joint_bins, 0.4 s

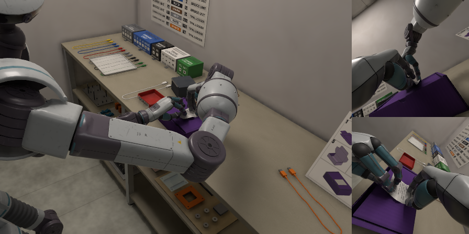R joints 89 30 -66 81 91 -70 -43, 784 -18 946, 1 -1 -100, 8 100 -1, 19, tips 22 38 154, 30 79 155, 6 77 154. L joints 30 12 -37 117 -58 -42 61, 703 -24 960, 87 -5 -49, -49 3 -87, 0, tips 17 -49 152, 32 -61 153, 5 -69 154. Torso joints 479. Base. Camera 11 -875 1697, 50 65 -57, 81 -58 6

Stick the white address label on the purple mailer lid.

127 128 128 127 128 128 127 49 128 128 128 128 128 128 128 128 128 121 131 125 137 124 124 128 66 133 144 129 127 114 129 128 121 129 129 128 128 128
